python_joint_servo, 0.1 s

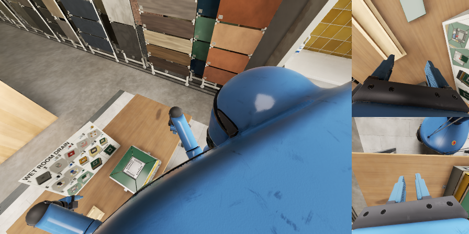R joints 15 -8 117 0 -109 -49, 370 -294 175, 0 0 -100, -56 83 0, 26. L joints 32 2 95 0 -97 -141, 393 407 111, 0 -1 -100, 94 -33 0, 76. Torso joints 845. Base. Camera 83 -46 942, 41 -36 -84, -66 -75 0
right.servo_j([0.269, -0.133, 2.040, 0.005, -1.907, -0.863])
right.gripper.move(0.026)
left.servo_j([0.553, 0.031, 1.665, 0.008, -1.701, -2.457])
left.gripper.move(0.076)
torso.move(0.845)
base.move(0.000, 0.000, 0.000)

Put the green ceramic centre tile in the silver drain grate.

right.servo_j([0.268, -0.134, 2.041, 0.004, -1.907, -0.862])
left.servo_j([0.645, 0.138, 1.451, 0.000, -1.586, -2.307])
